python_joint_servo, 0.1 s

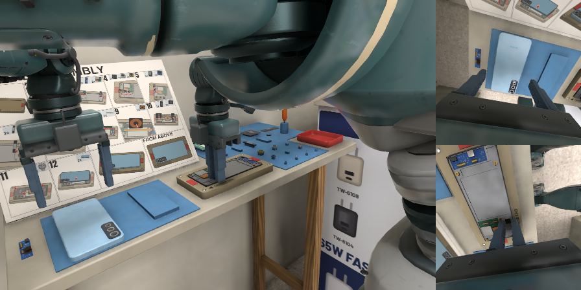R joints 75 2 -90 99 -105 92 6, 330 82 28, 0 0 -100, -100 -2 0, 14. L joints 86 79 -92 122 -94 86 43, 362 341 74, 0 0 -100, 1 -100 0, 92. Torso joints 381. Base. Camera -116 395 271, 77 -56 -31, -60 -80 -6
right.servo_j([1.303, 0.033, -1.572, 1.736, -1.838, 1.601, 0.111])
right.gripper.move(0.014)
left.servo_j([1.501, 1.376, -1.603, 2.125, -1.639, 1.494, 0.758])
left.gripper.move(0.092)
torso.move(0.381)
base.move(0.000, 0.000, 0.000)

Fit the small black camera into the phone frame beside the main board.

right.servo_j([1.307, 0.034, -1.568, 1.741, -1.833, 1.605, 0.113])
